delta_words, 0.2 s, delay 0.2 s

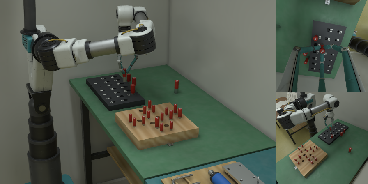R -68 807 2099, -1 100 1, -100 -1 -5, 14, tips 0 -12 198, 11 6 199, -14 8 199. Base. Camera 1819, 0 40 92, 100 0 0

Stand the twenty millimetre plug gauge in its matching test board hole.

R right 38 near 109 tipnear 1 cw 8 close 14t500514495i479489491m521488491 B500500500
